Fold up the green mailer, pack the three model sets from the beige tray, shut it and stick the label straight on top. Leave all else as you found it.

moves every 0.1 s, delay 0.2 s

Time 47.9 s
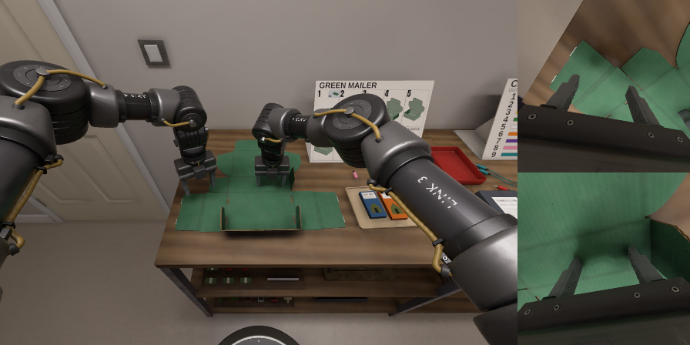C549 R509659374500600504600500501075e543561328 L450646361493600493589510545075e415548329 E500549

L492507528500529506500
L495504519501519504500
L498503508
hold
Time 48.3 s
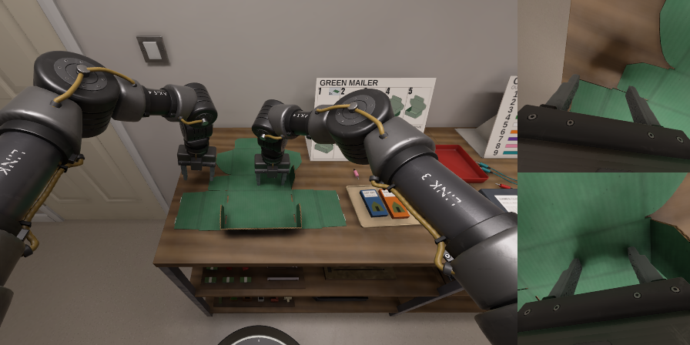C549 R509656373500600504600500501075e543560328 L447646372483599499598517505075e427546330 E500549

hold
hold
hold
L500503502
hold
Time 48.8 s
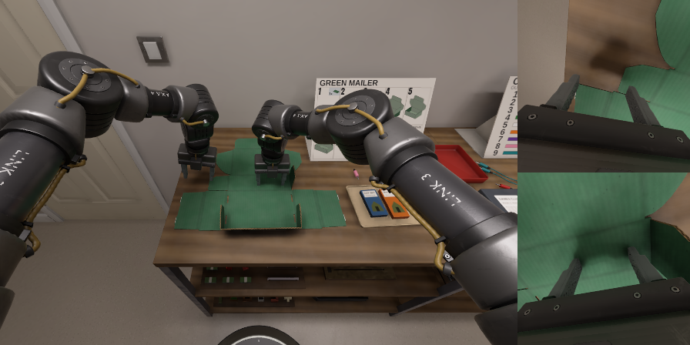C549 R509656374500600504600500501075e544560328 L447646373482598500598518502075e428546330 E500549

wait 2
L500502502499500500460
L500502502499500500460
L500502502500500500460
hold
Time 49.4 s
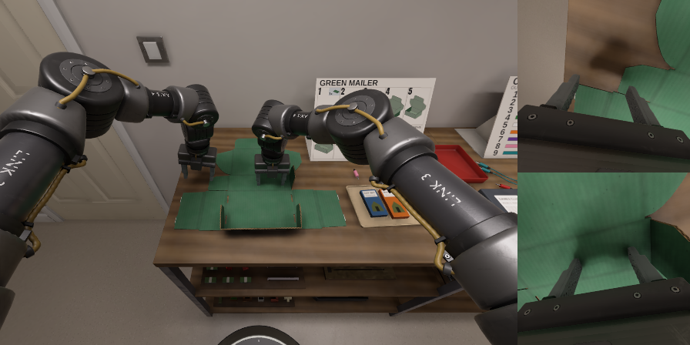C549 R509656374500600504600500501075e544560328 L447647373482598500598518503075e429547330 E500549

L500501502500500500460
L500501502499500500460
L500501502499500500465
hold
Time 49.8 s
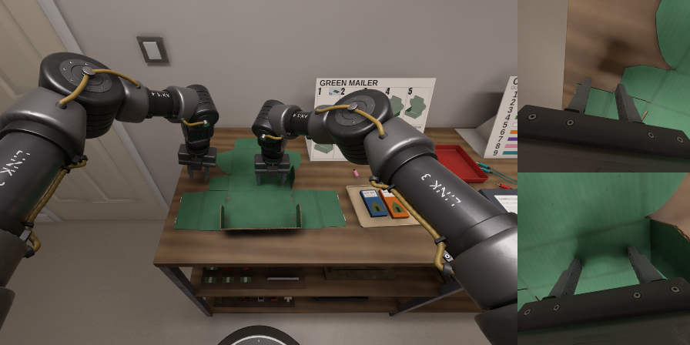C549 R509656374500600504600500501075e544560328 L447647373482598500598518503035e428547330 E500549

hold
hold
L500505503
L501510503
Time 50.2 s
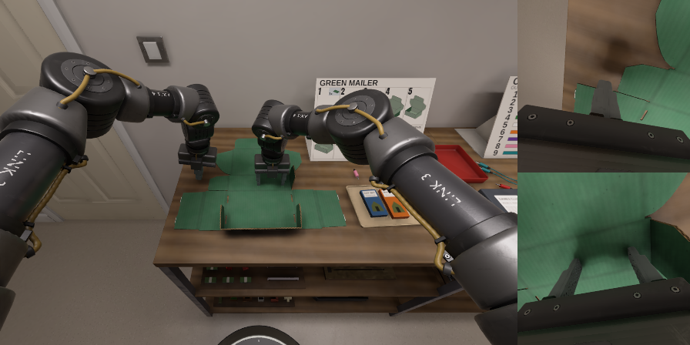C549 R509656374500600504600500501075e544560328 L447647373482598500598518502000e429547330 E500549

L503513503e502513502
L503514503500501500500e501516501
L503514503
L502515503
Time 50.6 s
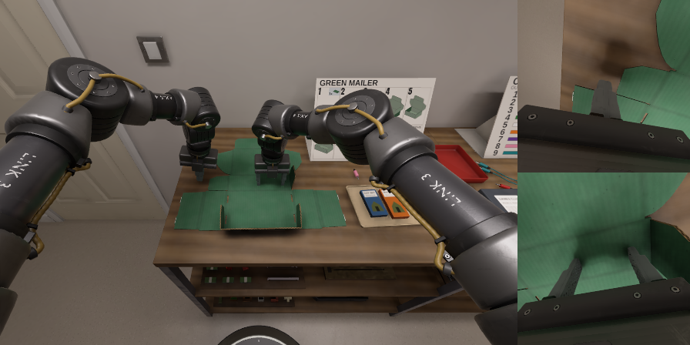C549 R509656374500600504600500501075e544560328 L447649373482598500598518502000e430549330 E500549

L503514503
L504514502
L507511502
L510507502e507510499
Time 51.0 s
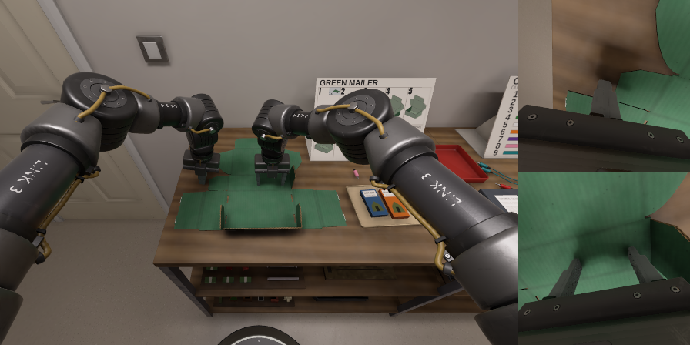C549 R509656374500600504600500501075e544559328 L448654373482598500598518502000e431554330 E500549

L509503502e505508499
L506503501
L504502502500500497500
L504501502500500493500
